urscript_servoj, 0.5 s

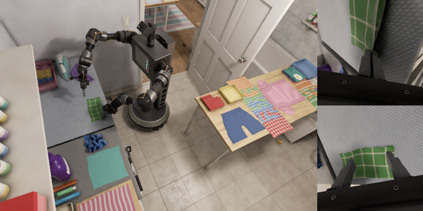R joints 112 7 -127 73 -39 20 3, 693 -47 970, 29 30 -91, -23 -90 -37, 64. L joints 96 33 -118 108 -35 -41 40, 643 177 867, 70 -17 -69, -63 29 -72, 2. Torso joints 678. Base. Camera 839 1024 2238, -40 -40 -83, -80 59 9
servoj([1.9633, 0.1238, -2.2093, 1.2690, -0.6795, 0.3517, 0.0604]) # right
rq_move(106) # right
servoj([1.6670, 0.5747, -2.0636, 1.8786, -0.6147, -0.7146, 0.6930]) # left
rq_move(250) # left
set_torso([0.678])
set_base([0.000, 0.000, 0.0000])

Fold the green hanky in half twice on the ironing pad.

servoj([1.9683, 0.0905, -2.2132, 1.2308, -0.7029, 0.3902, 0.0618]) # right
rq_move(105) # right
servoj([1.6614, 0.6002, -2.1488, 1.9742, -0.3203, -0.9308, 0.2206]) # left
rq_move(248) # left
